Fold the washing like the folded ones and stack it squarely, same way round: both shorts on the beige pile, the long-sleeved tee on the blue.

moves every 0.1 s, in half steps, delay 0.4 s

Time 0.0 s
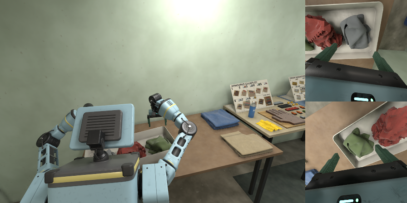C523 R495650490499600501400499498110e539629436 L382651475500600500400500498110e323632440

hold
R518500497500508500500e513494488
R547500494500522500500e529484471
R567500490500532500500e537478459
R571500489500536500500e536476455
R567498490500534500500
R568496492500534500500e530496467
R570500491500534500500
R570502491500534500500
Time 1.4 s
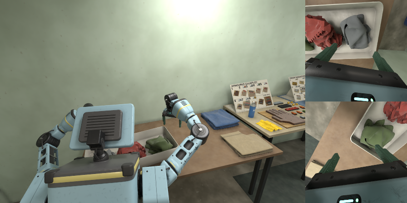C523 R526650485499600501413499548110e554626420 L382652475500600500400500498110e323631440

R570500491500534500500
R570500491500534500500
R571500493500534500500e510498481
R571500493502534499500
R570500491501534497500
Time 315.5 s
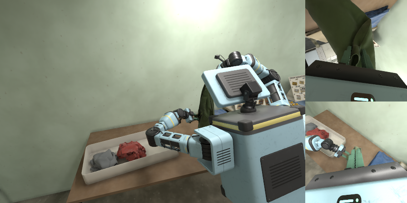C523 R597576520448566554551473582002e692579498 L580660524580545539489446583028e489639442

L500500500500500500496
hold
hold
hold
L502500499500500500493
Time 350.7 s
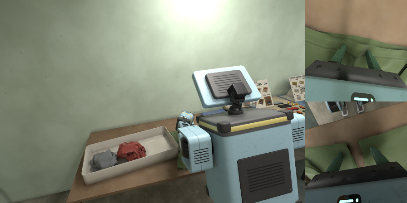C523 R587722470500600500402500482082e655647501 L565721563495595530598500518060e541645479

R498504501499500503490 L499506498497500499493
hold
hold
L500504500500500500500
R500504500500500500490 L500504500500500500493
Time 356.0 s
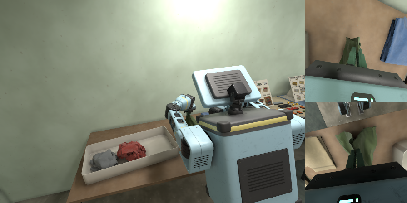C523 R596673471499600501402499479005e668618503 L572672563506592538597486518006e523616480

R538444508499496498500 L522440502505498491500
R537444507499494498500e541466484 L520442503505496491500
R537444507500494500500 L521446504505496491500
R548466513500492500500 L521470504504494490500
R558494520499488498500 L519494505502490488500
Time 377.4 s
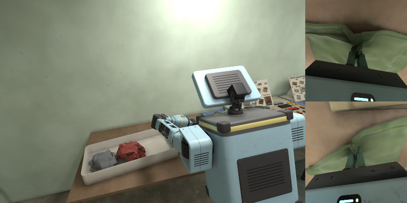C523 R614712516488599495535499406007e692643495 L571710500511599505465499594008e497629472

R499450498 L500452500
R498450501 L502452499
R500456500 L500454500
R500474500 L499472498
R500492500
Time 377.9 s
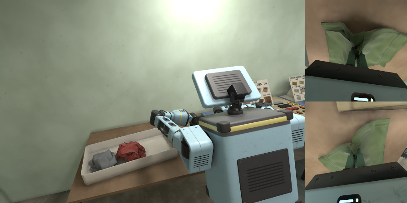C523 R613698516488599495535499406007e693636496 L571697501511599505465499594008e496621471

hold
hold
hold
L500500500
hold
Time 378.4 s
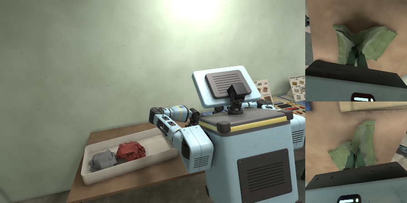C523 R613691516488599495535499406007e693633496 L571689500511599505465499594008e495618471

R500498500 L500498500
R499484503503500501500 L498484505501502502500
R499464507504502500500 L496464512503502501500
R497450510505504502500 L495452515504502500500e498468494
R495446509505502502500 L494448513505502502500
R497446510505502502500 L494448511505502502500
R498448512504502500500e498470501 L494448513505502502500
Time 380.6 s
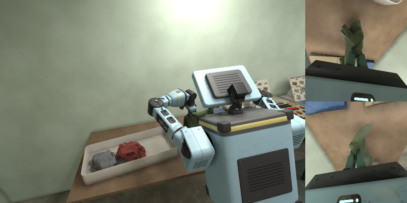C523 R606654533483597518525522406007e687615499 L562653521506597525474477594008e495599466

R480492542510504503500 L477492546510504503500
R480500547510502503500 L477502550510504503500
R480500547509502501500 L478502552509502501500
R479498545509502501500e471494507 L480498551507502501500e509502507
R479498543508504503500 L479496549510502503500
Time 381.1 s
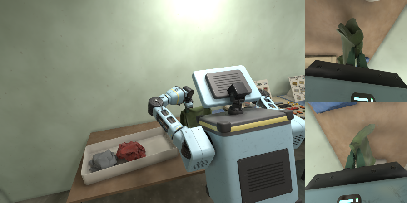C523 R602648542481594527521531407007e682613500 L558647532505594533479468592008e495599466

R479498545508504503500 L481496549510504503500
R478496548510502503500 L481496549510504503500
R478500548510502503500 L477500550510502503500
R479500545509504501500 L476500548509502501500
R486498529 L485500532
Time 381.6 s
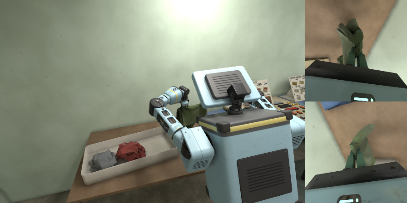C523 R596648555480592534518538409007e674613502 L552647546504591540482461590008e497601468

R496498512503500501500
R501498502 L500498500
L501498497501500502500
hold
hold
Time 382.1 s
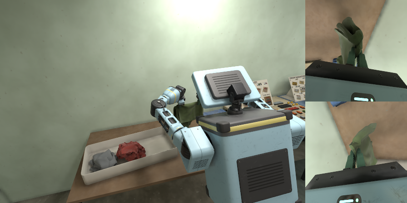C523 R592648564480590539517542411007e667614503 L548647555505589545483457589008e499604470

hold
L500498500 B500499500
B499497500
B497493500
B495490500
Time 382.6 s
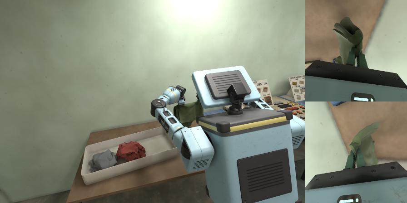C523 R592648564480590539517543411007e668614503 L548647555504589545484456588008e499603470

B494486500
B493483500
B492480500
B490477500
B489475500
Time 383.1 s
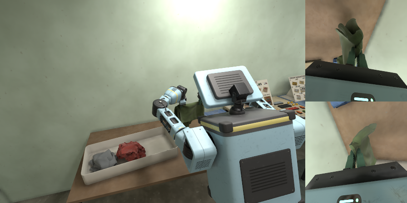C523 R596648563480590539517543411007e672614502 L552647554504589545484456588008e503603469

B488472500
B487470500
B486468500
B486466500
B485464500
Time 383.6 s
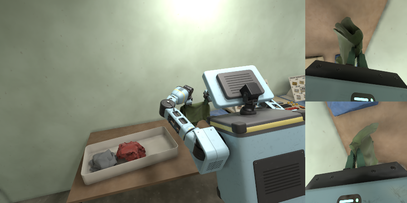C523 R610648560480590539517543411007e685614499 L566647551504589545484456588008e517603466

B484462500
B483461500
B483461500
B483461500
B483460500
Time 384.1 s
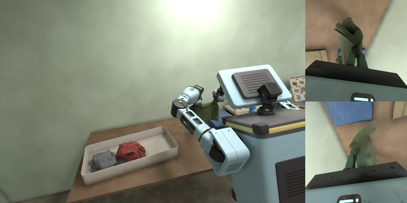C523 R630648556480590539517543411007e705614494 L585647547504589545484456588008e536603461

B483460500
B484461500
B484462500
B484463500
B484464500
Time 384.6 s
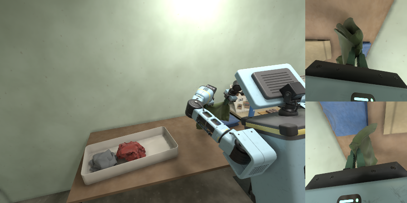C523 R652648551480590539517543411007e728614489 L608647541504589545484456588008e559603456

B485465500
B486467500
R500500500 B487469500
B488471500
B489474500
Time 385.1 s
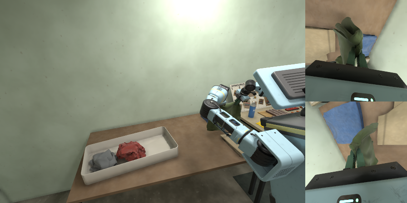C523 R673648546480590539517543411007e749614484 L629647536504589545484456588008e580603451

B490477500
B491480500
B493483500
B494486500
B495489500
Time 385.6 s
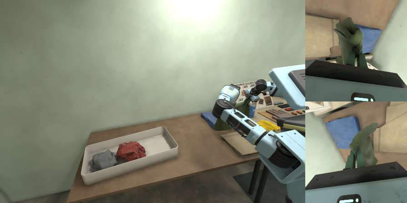C523 R689648542480590539517543411007e765614481 L645647533504589545484456588008e596603448

B497492500
B499495500
hold
hold
hold
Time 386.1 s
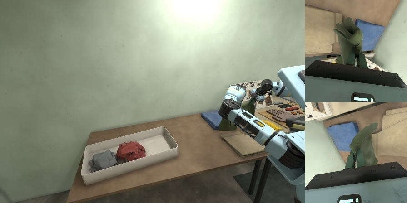C523 R697648540480590539517543411007e772614479 L653647531504589545484456588008e603603446

hold
hold
hold
hold
hold
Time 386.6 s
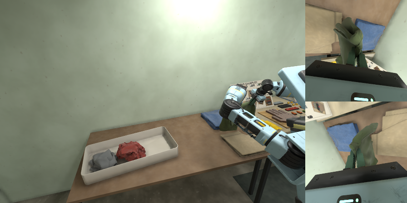C523 R697648540480590539517543411007e773614479 L653647531504589545484456588008e604603446

hold
hold
hold
R499516498503500501500 L499518498503500501500
R498534494504500500500 L499536496504500500500
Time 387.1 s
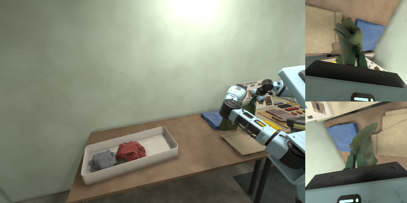C523 R697648540480590539517543411007e773614479 L653647531504589545484456588008e604603446

R497544493504500500500 L499546496504500500500
R497542493505500502500 L501542497505500502500
R498542494505500502500 L499542496505500502500
R500542494504500500500 L498542494504502500500
R499540487507500501500 L498540490506500500500
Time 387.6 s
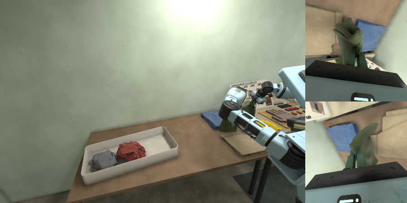C523 R697654540480589541517545412007e774617479 L653653531504588547484454587008e602607446

R503540480507500501500 L501538482507500501500e484508493
R504538479507500501500e520514496 L504538479507500501500
R505536481507500501500 L504536479507500501500
R503534480507500501500 L503536480507500501500
R504542477504500500500 L502542478505500502500
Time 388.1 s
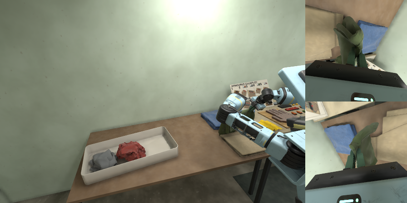C523 R697666537479586546516549415007e778624479 L652665529503586551484450585008e598611445

R503538480505500502500 L503536480507500501500
R505536481507500501500 L505534481507500501500
R506534476507500501500 L506534476507500501500
R504528473507500501500 L506532472507500501500
R503530471507500501500 L505528470507500501500
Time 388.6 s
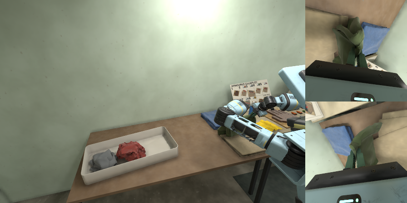C523 R697676531478583551516555418007e783628478 L653675523502583556485444582008e595615443

R506530472507500501500 L506528472505500502500
R506530472507500501500 L503528471505500502500
R504528473507500501500 L503528471507500501500
R506528472e509512496 L503530471506500500500
R507526474504500500500 L505528474506500500500
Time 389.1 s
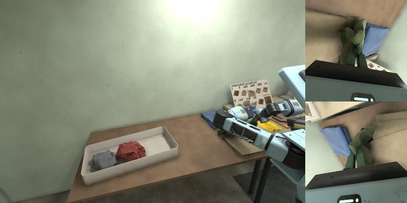C523 R699684524477579556515560421007e787634477 L655683516501579561486439578008e592619442

R504516483504500500500 L504516483
hold
hold
hold
hold
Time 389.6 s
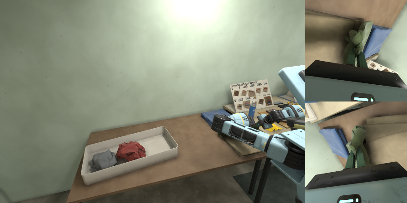C523 R700691518476576560514564424007e789638476 L656690509500576565486435575008e590625441

hold
R501500497 L499500498
R503508486503500501500 L501512487503500501500e500502500
R506518472507500501500 L504522473505500502500
R507526465507500501500 L507526465507500501500
R507524465507500501500 L506524465507500501500
R508524467507500501500 L506526465507500501500
R508524467507500501500 L508526467507500501500
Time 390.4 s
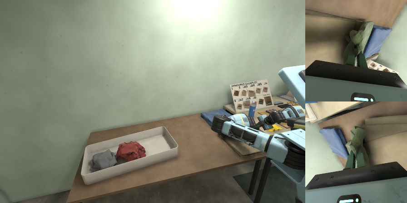C523 R700692516476576561514565425007e790640475 L656692507500575566486435574008e590626441

R507526465507500501500 L507526465507500501500
R506524467507500501500 L507526465507500501500
R504524468507500501500e500518496 L506524465507500501500
R505522470507500501500 L506520467507500501500e504520500
R505518470507500501500 L505518470507500501500
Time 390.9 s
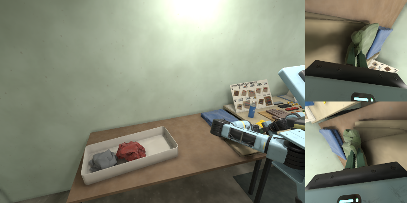C523 R702699506475571566513570430007e792646473 L658698498499571571487430570008e589633440

R506518467507500501500 L506518472507500501500
R506520465506500500500 L505520470507500501500
R504520468507500501500 L504518468507500501500
R504520468507500501500 L504520468507500501500
R507520469505500502500 L505518470505500502500
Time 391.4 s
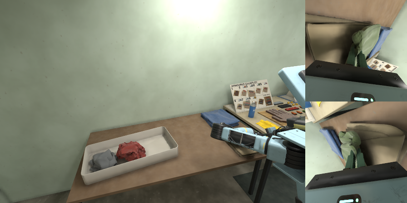C523 R704705498474566570512574434007e792652471 L659704489499566575488425565008e590639439

R503512481503500501500 L503512480503500501500
L501504493
hold
hold
hold
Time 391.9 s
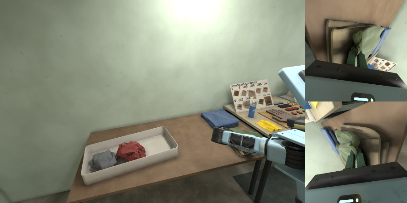C523 R705710489473562573511578438007e792658468 L661709481498562579489422561008e591646438

R505506485 L505504485e506502504
R508510473500500500505 L506510472
R506508478 L506508478
L503504490500500500506
hold
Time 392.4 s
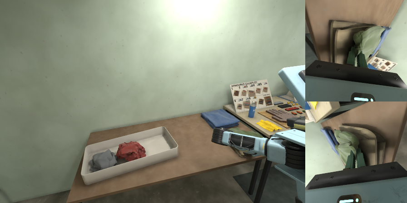C523 R705711488474562574511578438007e792658468 L661710480498562579489422561008e591646438

hold
hold
R499500498500500500509 L500500500500500500507
hold
hold
hold
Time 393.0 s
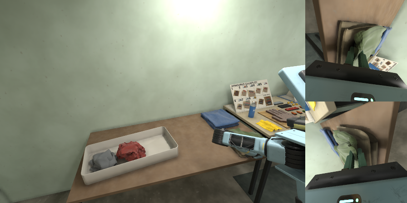C523 R706712486474562574511578438012e792660467 L662711477498561579489421561014e592648438

R502502499500500500508 L499502498498500501508
hold
hold
hold
hold
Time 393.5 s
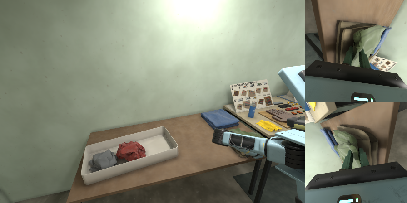C523 R706711486474562574511578439026e792660468 L662710477498561580489421560025e592647439

R504500483 L503502481
R505494470e496500501 L506498467
R507490463 L508492460497500499500
R506484465 L507488463499500498505
R506480467 L506478467
R504472468500500500505 L506472467e507494508
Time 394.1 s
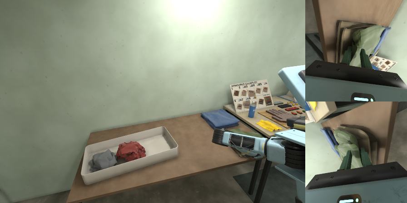C523 R707711483474562574511578438029e792660467 L662710475498561579489421560027e592648438

R506468467 L507468469
R510466470499500498508 L506466472498500501510
R511458491490502496500 L498460490487498501500
R512452513479504491512e507454519 L486454508479496502512
R513448523477504490500 L479448517475496502500
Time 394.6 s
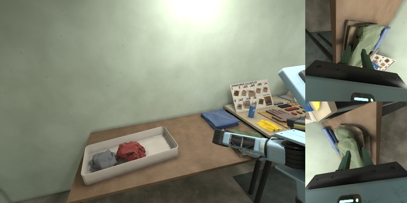C523 R708705474473562574511578438034e791661467 L664704465498561579489421561032e593648439

R513448521475504491512 L479448517472496500512
R512448519474504489500 L480448515471496499500
R511446522474504489512 L482448514472496500512
R511446522474504489500 L480446515472496500500e483438490
R511448522475504491512 L479444517472496500512
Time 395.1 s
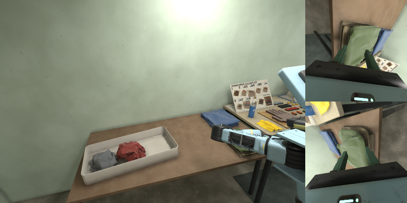C523 R712692475480575563514566426066e793651471 L661691466495574567488433574067e588636438

R510448520475504491500 L480444515472496500500
R511446522476504488505 L480446515472494500504
R508452531478504487500e491446510 L481452523475496503500
R504460542481504486505e487436510 L482460535477496507505
R504464548483504483500e480436510 L481466544478496509500
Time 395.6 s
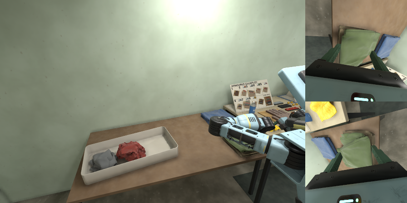C523 R715678481489589544517545412090e795639474 L655676470493589545485454588091e583621435

R504466548483504483505e477438507 L480466547478496509505
R504468548483504483500e473444507 L479470545478496509500
R502464549484504483505e467442505 L480464542480496508505
R502470547483504483500e464448506 L480468541478498509500
R503468544485502484500e464446502 L480464541480498510500
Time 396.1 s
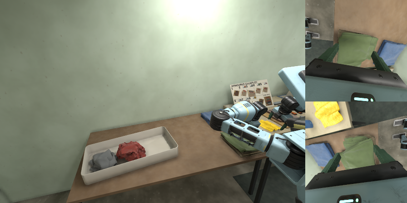C523 R716667491504596526518525405106e790623476 L650666480486596524483474595105e587614437

R502484527490502491500 L488480524488498507500
hold
R501504497 L499504498
hold
hold
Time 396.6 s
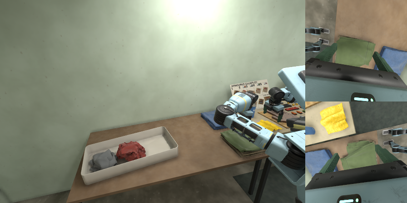C523 R717658503517598513518509402110e782610477 L646656490479598507482489598110e595608442

hold
L500502500
L501502502
hold
hold
hold
